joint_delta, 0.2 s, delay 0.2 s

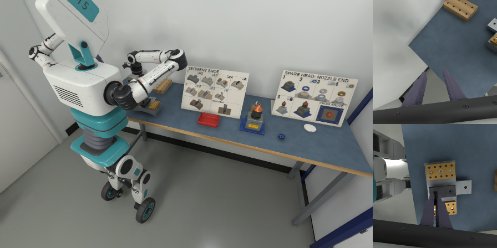R joints 109 24 -99 119 105 -81 6, 336 -51 131, 0 0 -100, 100 -7 0, 6. L joints 101 78 -60 129 98 -104 21, 384 330 285, 42 0 -91, -45 -87 -21, 44. Torso joints 377. Base. Camera -410 -799 779, 65 36 -67, 48 -88 0

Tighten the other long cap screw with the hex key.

R535493462496521534981494 L499501499501499502500500 T501 B500500500
